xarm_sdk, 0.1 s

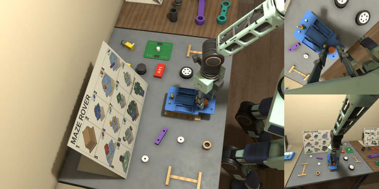R 333 141 95, 0 0 -100, -38 -93 0, 40. Base. Camera 218 757 1140, 28 -44 -85, -90 -42 -8
arm.set_servo_cartesian([332.5, 140.7, 94.9, 179.8, 0.2, -22.1])
arm.set_gripper_position(247)
base.move(0.0, 0.0, 0.0)

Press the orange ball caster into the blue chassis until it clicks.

arm.set_servo_cartesian([331.7, 143.5, 112.9, 180.1, -0.2, -23.1])
